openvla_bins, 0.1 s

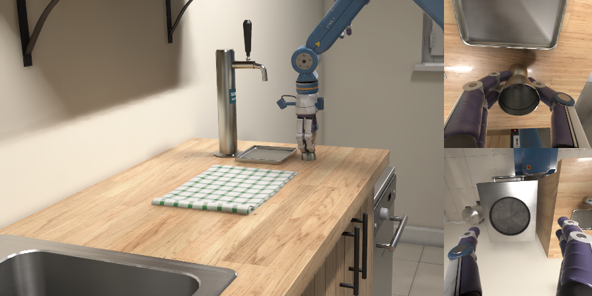R 379 -362 1929, 4 97 23, -40 23 -89, 126, tips 0 -75 146, 12 74 147, -12 74 147. L 236 -6 1667, 8 96 28, 40 -29 87, 19, tips 0 19 145, 12 -18 146, -12 -14 146. Camera 1340, -4 -97 -23

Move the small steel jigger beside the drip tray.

128 128 128 128 128 128 255 128 128 128 128 128 128 128 128 128 128 128 128 128 128 128 7 128 131 129 128 126 128 128 126 128
